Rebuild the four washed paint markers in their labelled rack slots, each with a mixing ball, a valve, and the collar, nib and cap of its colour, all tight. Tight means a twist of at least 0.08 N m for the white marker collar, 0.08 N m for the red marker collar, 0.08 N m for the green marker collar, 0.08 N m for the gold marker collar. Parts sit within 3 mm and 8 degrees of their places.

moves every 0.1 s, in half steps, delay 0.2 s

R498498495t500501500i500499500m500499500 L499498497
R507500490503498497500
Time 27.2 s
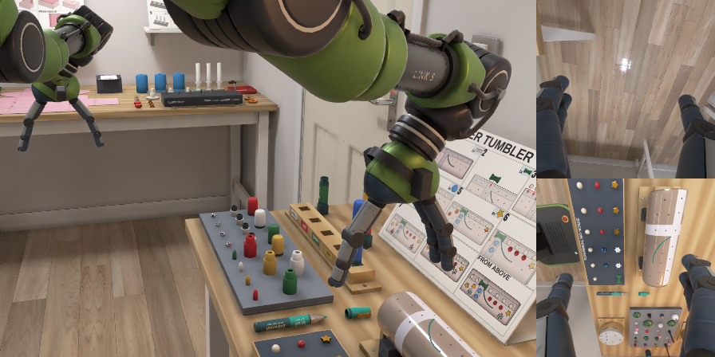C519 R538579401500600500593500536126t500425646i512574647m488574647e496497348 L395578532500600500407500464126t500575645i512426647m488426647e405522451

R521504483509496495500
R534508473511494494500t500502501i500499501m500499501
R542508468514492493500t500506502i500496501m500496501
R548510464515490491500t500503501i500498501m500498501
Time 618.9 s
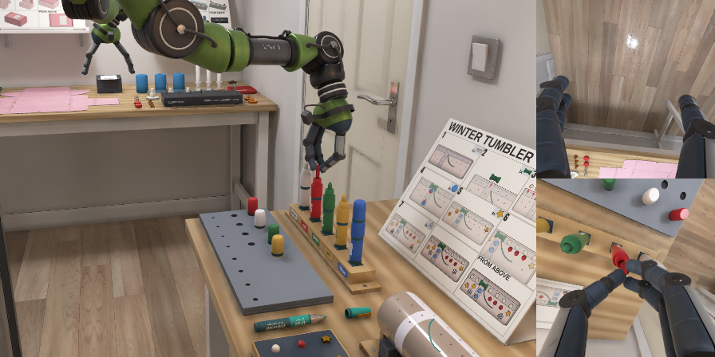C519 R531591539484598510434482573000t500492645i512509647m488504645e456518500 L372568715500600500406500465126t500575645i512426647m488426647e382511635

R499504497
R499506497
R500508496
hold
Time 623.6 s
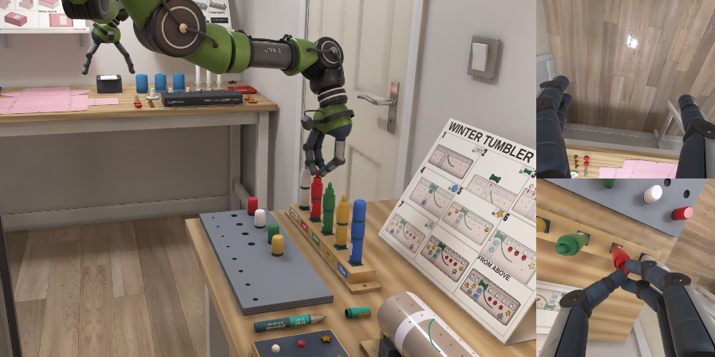C519 R531594539484598510434482573000t500493644i512508646m488500643e457517501 L372568715500600500406500465126t500575645i512426647m488426647e382511635

Rt500497500i500504500m500504500
Rt500495500i500504499m500508501
Rt500493501m500509502
Rt500496501i500502500m500509502
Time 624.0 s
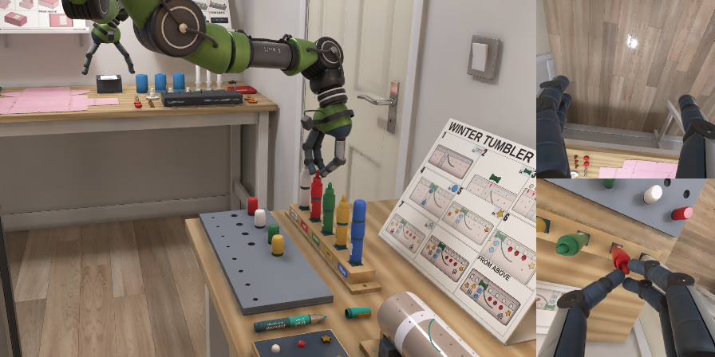C519 R531594539484598510434482573000t500490644i512512647m488503644e457517501 L372568715500600500406500465126t500575645i512426647m488426647e382511635

Rm500506502
hold
Rm500502501
hold
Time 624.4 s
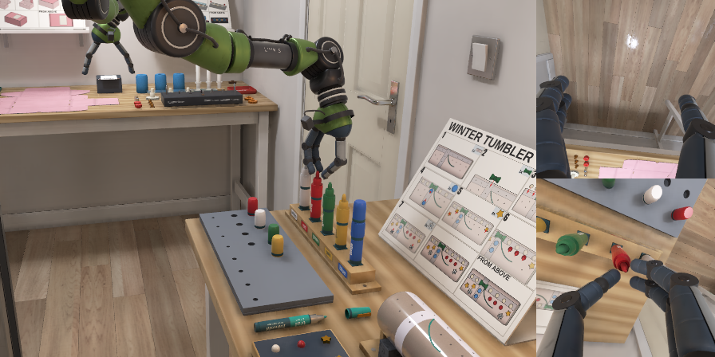C519 R531594539484598510434482573011t500485645i512514647m488513646e457517501 L372568715500600500406500465126t500575645i512426647m488426647e382511635

hold
hold
R497500497t500501500i500499500
R497502497
hold
Ri500499500
hold
hold
R500498496
R500496496
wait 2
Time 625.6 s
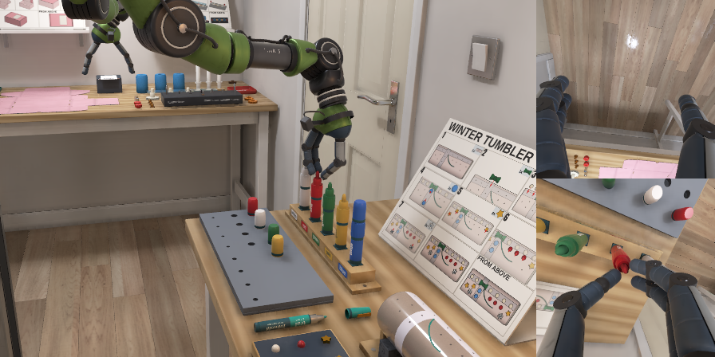C519 R531594539484598510434482573010t500486645i512513647m488513646e457517501 L372568715500600500406500465126t500575645i512426647m488426647e382511635

hold
Rt500505500i500495500m500495500
hold
Rt500505500i500495500
Rt500505500i500495500m500495500
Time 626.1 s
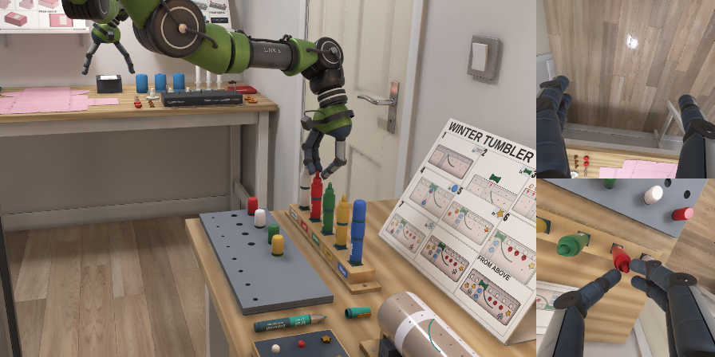C519 R531594539484598510434482573009t500487645i512513647m488513647e457517500 L372568715500600500406500465126t500575645i512426647m488426647e382511635

Rt500501500i500499500m500495500
Rt500503498i500496498m500498499
Rt500510495i500491496m500494497
Rt500517491i500486493m500490494
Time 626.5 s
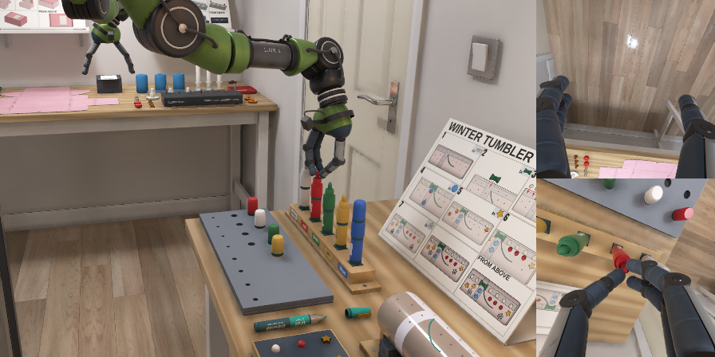C519 R531594539484598510434482573000t500491646i512509648m488507647e457517500 L372568715500600500406500465126t500575645i512426647m488426647e382511635

Rt500518490i500484492m500489494
Rt500516492i500483492
Rt500514493
Ri500482492m500493497
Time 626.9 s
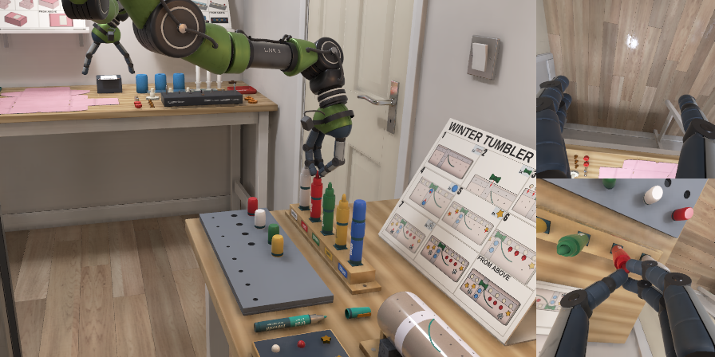C519 R531594539484598510434482573000t500495644i512509647m488502644e457517500 L372568715500600500406500465126t500575645i512426647m488426647e382511635

R499500497
R497502497
R497506497
R497508497
R499508497
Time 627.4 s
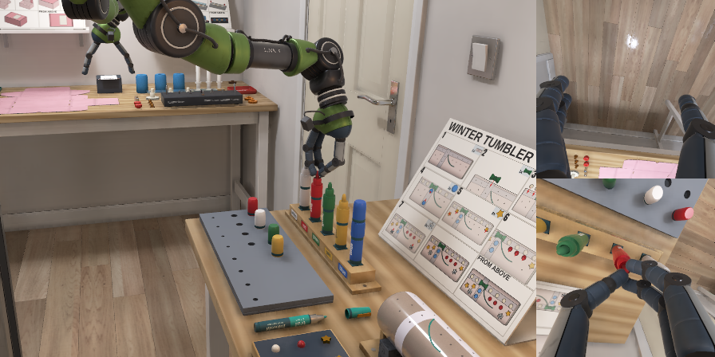C519 R531594539484598510434482573000t500495644i512509647m488501644e457517500 L372568715500600500406500465126t500575645i512426647m488426647e382511635

R499508497
hold
hold
hold
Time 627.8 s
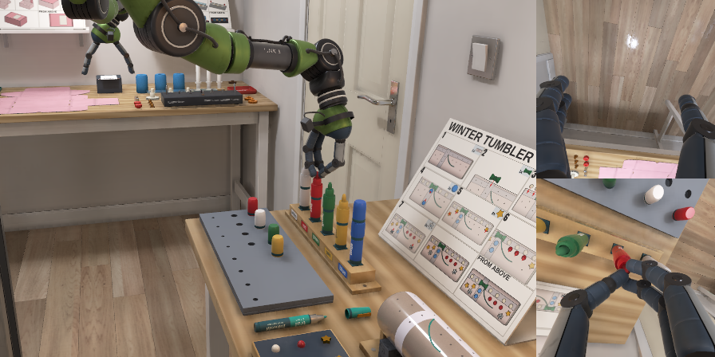C519 R531595539484598510434482573000t500495644i512509647m488501644e457517501 L372568715500600500406500465126t500575645i512426647m488426647e382511635

R497504497
R496502498
R496498498t500513494i500481491
R496496498
R496494498
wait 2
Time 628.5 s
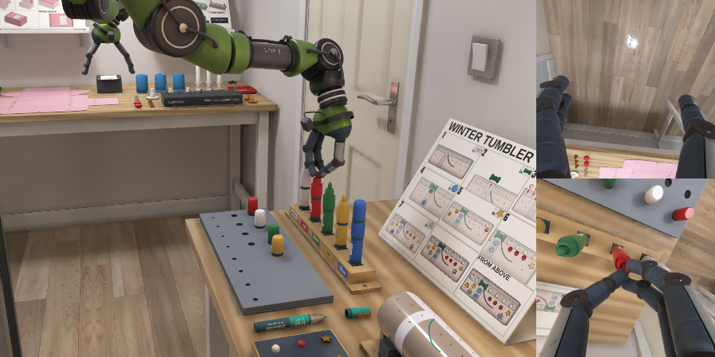C519 R531595539484598510434482573000t500494644i512509647m488501644e457517501 L372568715500600500406500465126t500575645i512426647m488426647e382511635

hold
hold
R499496497
R499494497
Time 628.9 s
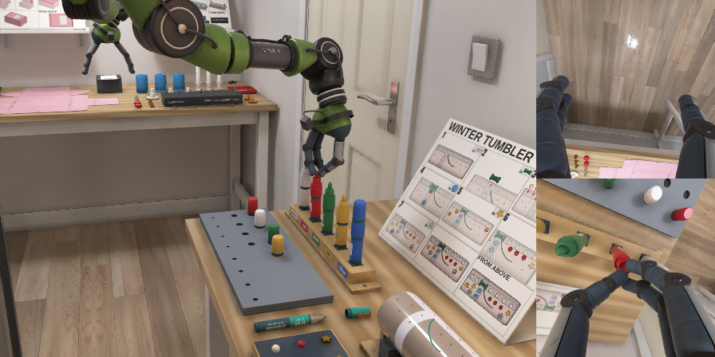C519 R531594539484598510434482573000t500494644i512509647m488501644e457517500 L372568715500600500406500465126t500575645i512426647m488426647e382511635

R499492497
R499492497
hold
hold
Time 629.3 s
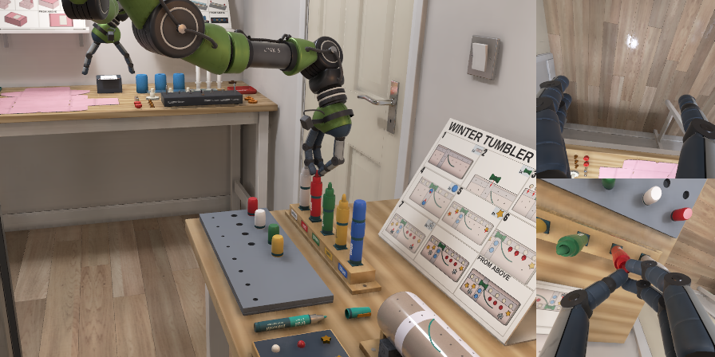C519 R531594539484598510434482573000t500494644i512509647m488501644e456517500 L372568715500600500406500465126t500575645i512426647m488426647e382511635

hold
hold
R499502497
R499506497
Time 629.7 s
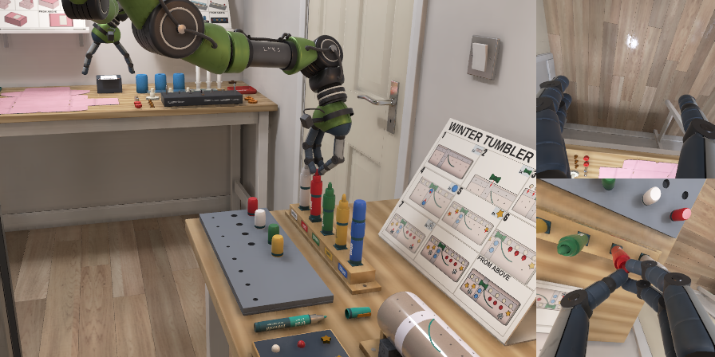C519 R531593539484598510434482573000t500494644i512509647m488501644e456517500 L372568715500600500406500465126t500575645i512426647m488426647e382511635

R499508497
R499508497t500510495i500485493m500495497
R497506497t500503499i500495498m500498499
Rt500499500i500501500m500501500
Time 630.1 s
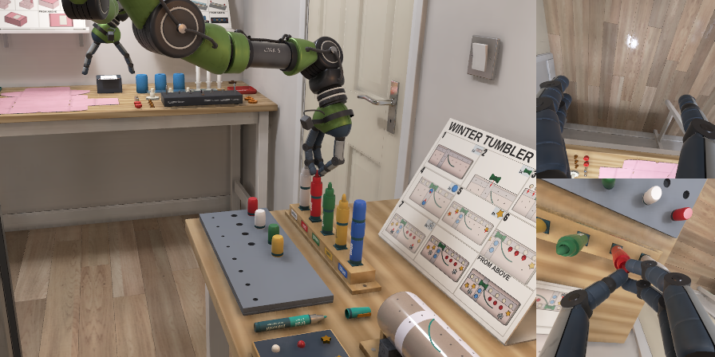C519 R531594539484598510434482573000t500494644i512509647m488501644e457517501 L372568715500600500406500465126t500575645i512426647m488426647e382511635

Rt500498500i500502500m500502500
Rt500497500i500503500m500503500
Rt500496500i500504500m500504500
Rt500491501i500506500m500510502
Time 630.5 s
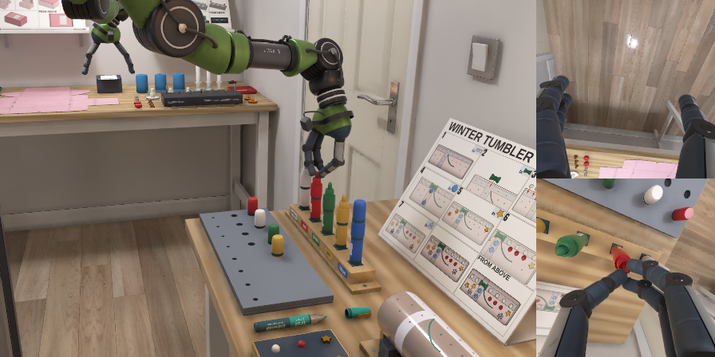C519 R531595539484598510434482573000t500493644i512511647m488502644e457517501 L372568715500600500406500465126t500575645i512426647m488426647e382511635

Rt500490501i500505499m500510502
Rt500494501i500503499m500509502
hold
Rm500503501
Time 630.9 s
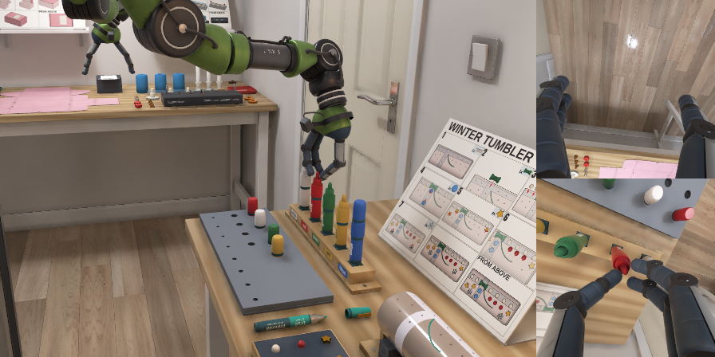C519 R531595539484598510434482573010t500485645i512516647m488510645e457517501 L372568715500600500406500465126t500575645i512426647m488426647e382511635

Ri500499500
hold
Rm500501500
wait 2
R499488497
R499476497
R494464498
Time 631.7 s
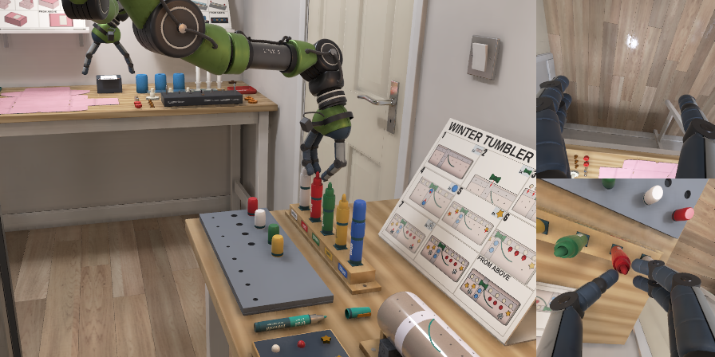C519 R531595539484598510434482573016t500483645i512516646m488516646e457517501 L372568715500600500406500465126t500575645i512426647m488426647e382511635

R488460502
R472468510500498500500
R456482521499496497500t500497500i500503500m500503500
R439496526497494497500
